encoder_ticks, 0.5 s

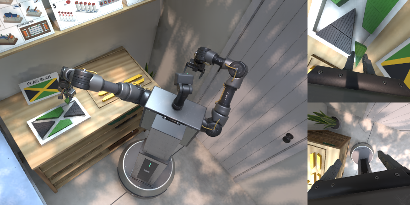R joints 139 3 -113 99 -62 45 -172, 456 -26 274, 0 0 -100, 0 -100 0, 110. L joints 41 140 -97 105 -40 24 58, -33 713 89, 0 0 -100, 10 99 0, 24. Torso joints 680. Base. Camera -751 62 1574, 54 5 -84, 35 -92 17
3628,2077,762,3169,1348,2563,86,110,2512,3641,940,3246,1596,2322,2712,24,680,0,0,2048

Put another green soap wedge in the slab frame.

3628,2078,762,3170,1348,2563,86,110,2524,3640,865,3208,1635,2332,2554,21,680,0,0,2048
